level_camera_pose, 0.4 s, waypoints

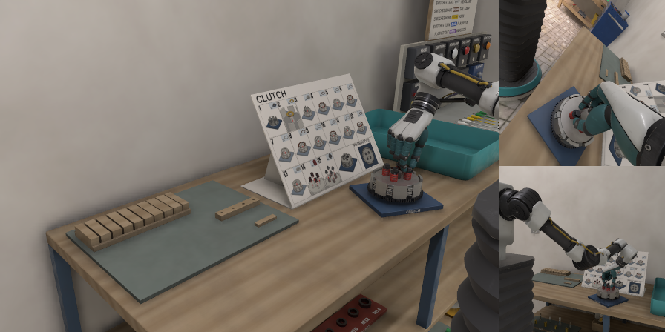R 393 413 1028, 0 100 0, -78 0 -62, 10, tips 15 29 125, 15 65 125, 7 43 74, -10 41 66, -21 39 60. Base. Camera 512, 0 37 93, 100 1 0
R598603507500600500422500438010t500500500i500500500m500500500r500500500l500500500 B500500500

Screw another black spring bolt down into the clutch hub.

R598603507500600500417500444002t500506500i500495500r500500499l499500499 B500499500
